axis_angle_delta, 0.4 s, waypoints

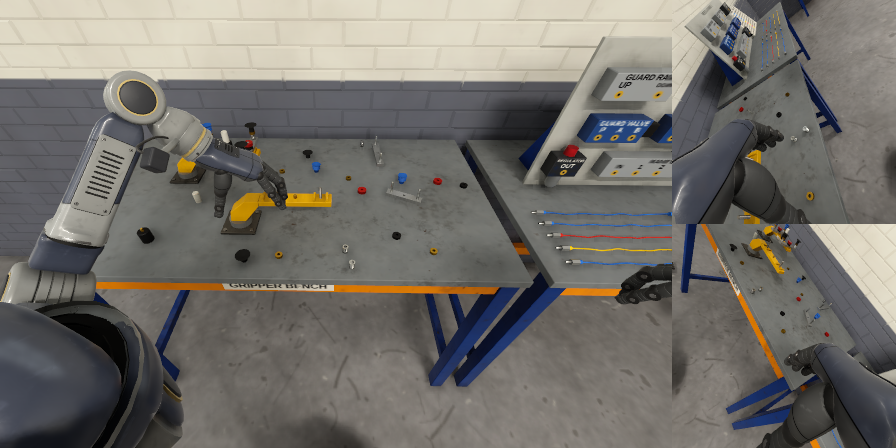R 431 -327 244, 0 0 -100, 57 82 0, 96, tips 15 -12 123, 21 106 124, 4 106 125, -13 107 122, -28 104 102. L 430 332 245, 0 0 -100, -58 82 0, 96, tips 15 12 123, 21 -106 124, 4 -106 125, -13 -107 122, -28 -104 102. Base. Head 22 45. Camera 104 29 609, 66 26 -70, 37 -93 0

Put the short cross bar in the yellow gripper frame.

right position: 0.3 0.0 -0.1; rotation: -0.35 0.93 0.13 0.2
left position: 0.3 0.0 -0.1; rotation: -0.25 0.96 0.08 0.2
base: 6.5 1.2 3.1
